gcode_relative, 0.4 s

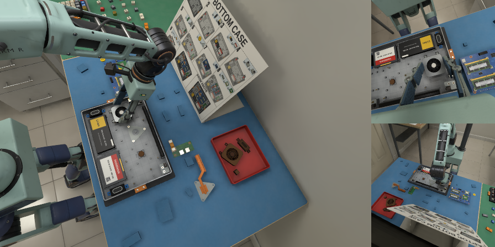R 423 50 45, -53 5 -85, 9 100 0, 61. Camera 451 -280 632, 24 30 -92, 89 -45 8

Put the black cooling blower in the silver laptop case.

G91 G1 X0.3 Y-1.3 Z-3.1 A-0.3 B-0.2 C0.0 S55.2
